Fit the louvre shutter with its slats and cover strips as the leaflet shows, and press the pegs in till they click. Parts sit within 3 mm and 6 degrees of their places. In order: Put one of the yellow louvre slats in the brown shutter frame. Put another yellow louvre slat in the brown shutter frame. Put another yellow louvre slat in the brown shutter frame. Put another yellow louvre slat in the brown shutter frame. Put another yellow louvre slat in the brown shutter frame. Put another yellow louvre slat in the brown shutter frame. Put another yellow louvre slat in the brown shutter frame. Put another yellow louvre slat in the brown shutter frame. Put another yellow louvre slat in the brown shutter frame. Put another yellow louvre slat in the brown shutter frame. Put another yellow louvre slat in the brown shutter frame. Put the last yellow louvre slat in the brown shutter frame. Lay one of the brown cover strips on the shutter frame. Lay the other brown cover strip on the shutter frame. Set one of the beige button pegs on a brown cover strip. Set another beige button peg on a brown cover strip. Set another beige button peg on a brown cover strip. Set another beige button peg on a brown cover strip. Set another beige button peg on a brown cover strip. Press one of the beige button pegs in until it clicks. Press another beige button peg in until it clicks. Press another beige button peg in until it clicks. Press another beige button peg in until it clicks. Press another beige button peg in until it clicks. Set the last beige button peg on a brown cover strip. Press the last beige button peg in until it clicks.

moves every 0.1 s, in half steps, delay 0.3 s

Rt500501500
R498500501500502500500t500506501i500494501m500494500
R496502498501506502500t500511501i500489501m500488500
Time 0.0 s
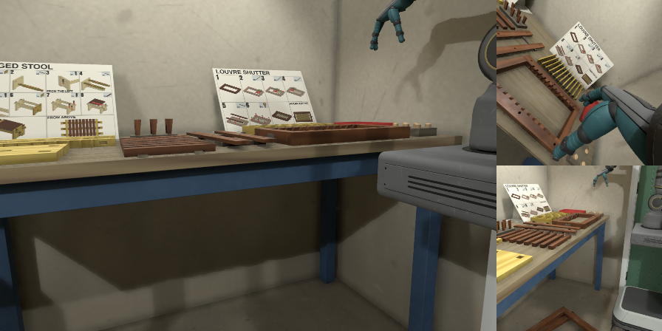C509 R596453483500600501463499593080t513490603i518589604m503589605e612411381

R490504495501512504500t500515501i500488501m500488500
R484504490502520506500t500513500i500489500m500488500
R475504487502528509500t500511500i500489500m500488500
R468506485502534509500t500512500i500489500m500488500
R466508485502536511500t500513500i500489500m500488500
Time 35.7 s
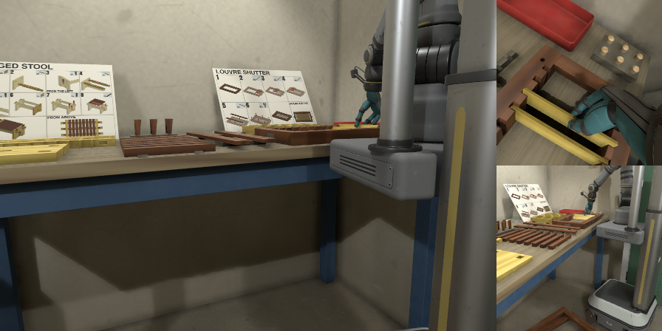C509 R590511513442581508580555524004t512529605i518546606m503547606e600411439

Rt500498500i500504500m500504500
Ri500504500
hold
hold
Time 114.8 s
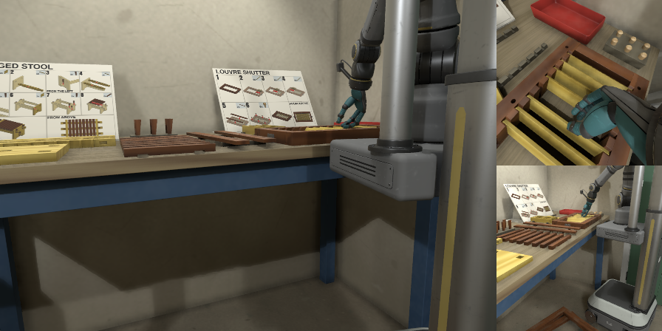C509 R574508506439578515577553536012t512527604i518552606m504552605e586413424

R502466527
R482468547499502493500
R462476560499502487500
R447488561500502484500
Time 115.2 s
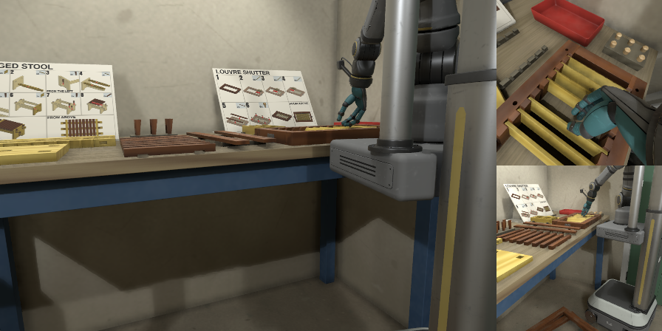C509 R575505508439578515577553536012t512527604i518552606m504552605e586413423

R447490551501500483500e513496560
R450490543503500485500e483504544
R444490543503500482500e431518528
R431494552502502477500e386538524
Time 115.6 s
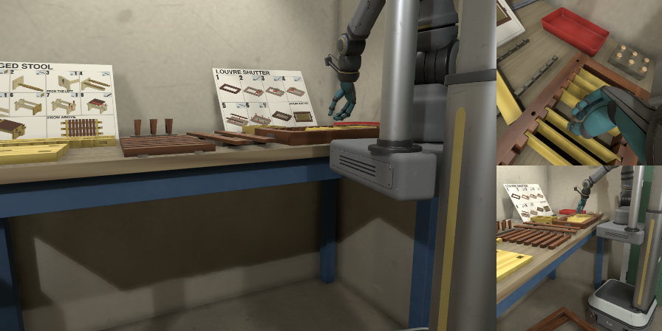C509 R569502516445582514581548535012t512527604i518552606m504552605e587412430

R416500562501502470500e367558533
R410504567499502469500e371574540
R409506569499500469500e386582549
R411504572499500469500e402590555
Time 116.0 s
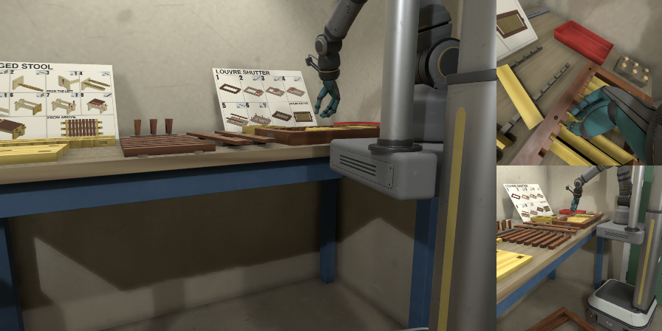C509 R559500524456588516586537535012t512527604i518552606m504552605e579414436

R411502572501500467500
R410500573501502467500
R413500568501502470500
R422504560502500475500
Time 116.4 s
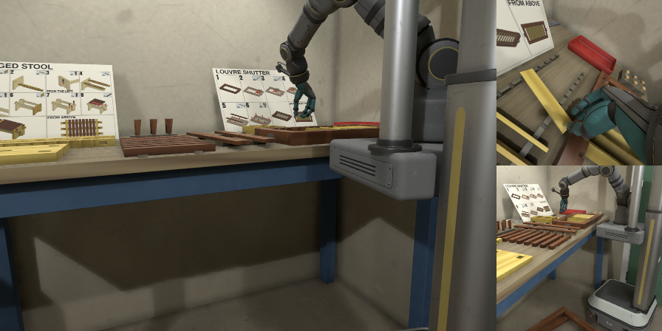C509 R542501538476596515592517534012t512527604i518552606m504552605e554432447

R433506550503500479500
R449518536503500485500
R470538523
R488548510500498497500
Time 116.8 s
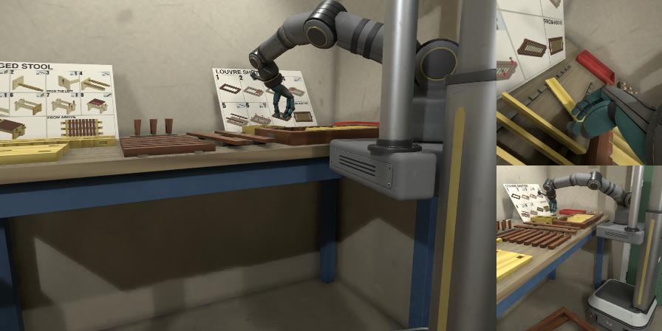C509 R528502548494599516594501533012t512527604i518552606m504552605e548452462

R497542505
R498528501
R500518500
R502510499
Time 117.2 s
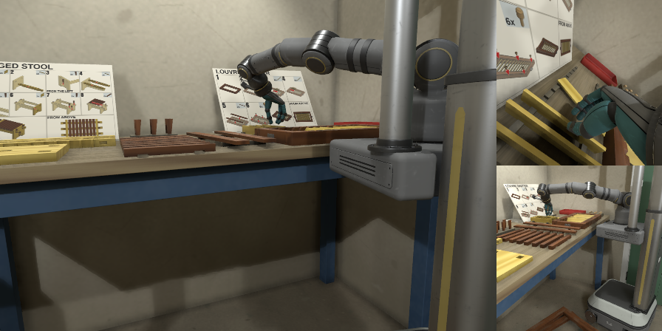C509 R525508551498599516594497533012t512527604i518552606m504552605e549462469

hold
hold
hold
hold
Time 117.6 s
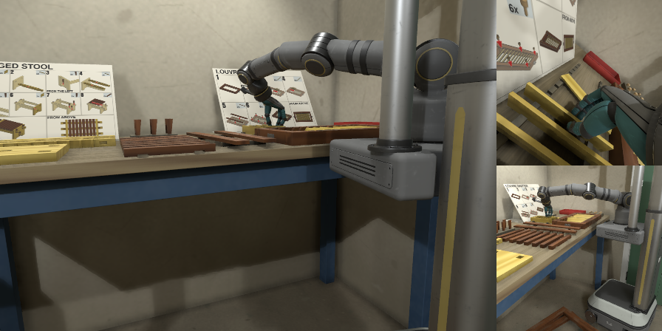C509 R524512551498599516594497533012t512527604i518552606m504552605e548463469

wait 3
Rt500505500i499494500m500496500
hold
Ri500494499m500496500
Rt500504500i500493499m500495500
Rt501500500i500498500
Rm500495500
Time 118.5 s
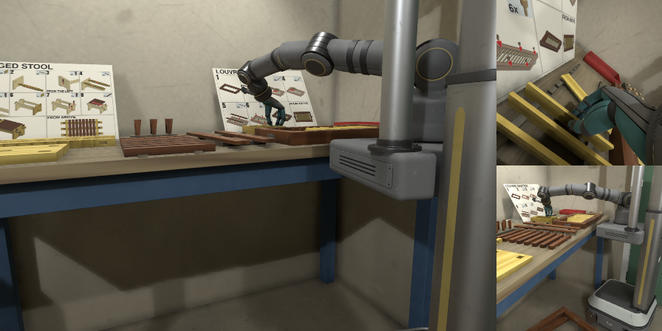C509 R525512551497599516594497533005t512530604i518547606m504548605e548463468

R503500500t501505498i500497498m500500499
Rt501510497i500495498m500500499
Rt501513496i499494497m500500498
Rt501511497i499494498m500498499
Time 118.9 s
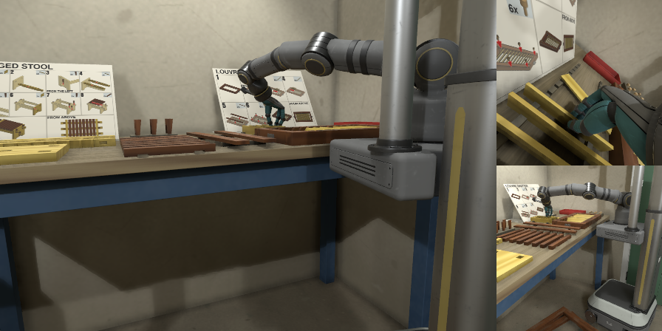C509 R525512551497599516594497533003t513529605i518545606m504545606e548463468

hold
Rt501509497m500497499
hold
hold
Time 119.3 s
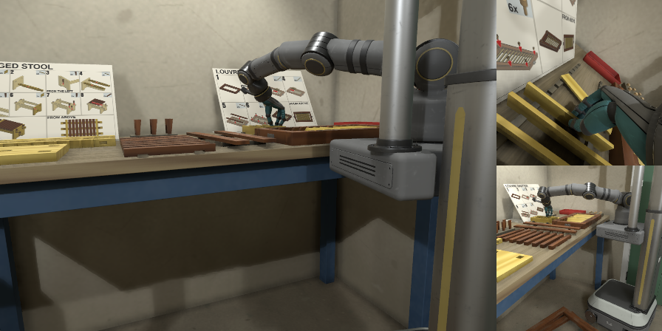C509 R525512551497599516594497533002t513532604i518546606m504547605e548463468

R503496500
R503494500
R503488500
R503484500
R503478500
R503474500
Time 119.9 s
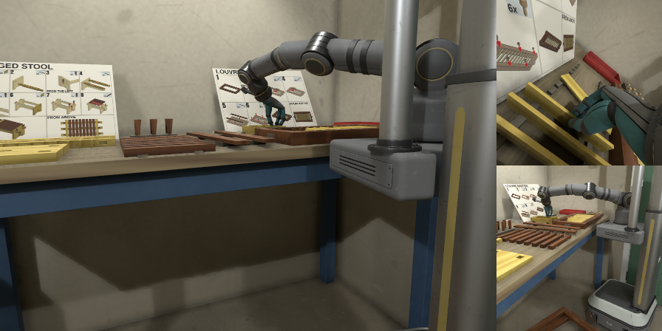C509 R525511551497599516594497533002t513532604i518546606m504547605e548462468

R503464500
R503456500
R501450502
R501452502
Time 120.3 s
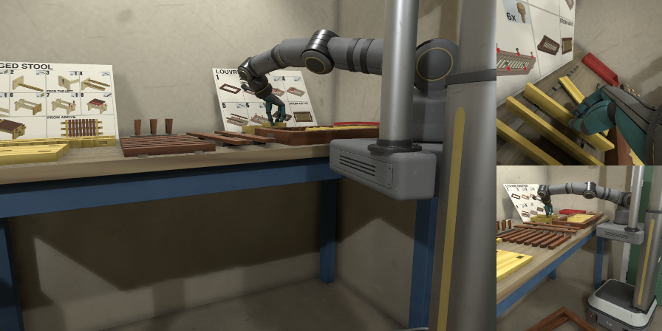C509 R525508551497599516594497533002t513532604i518546606m504547605e549461468

R501462502
R503472500t500509497i500493497
hold
hold
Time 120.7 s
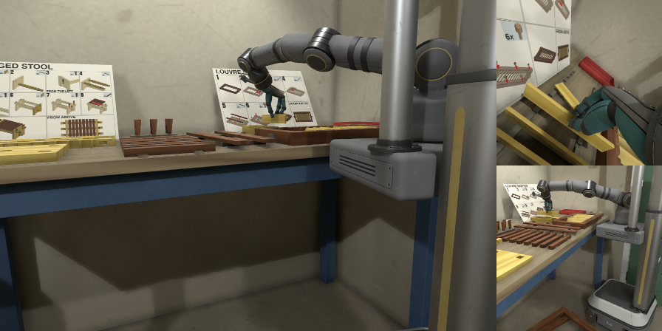C509 R525500551497599516594497533002t513532604i518546606m504547605e550460470

hold
hold
R507498496
R516500491498500504500
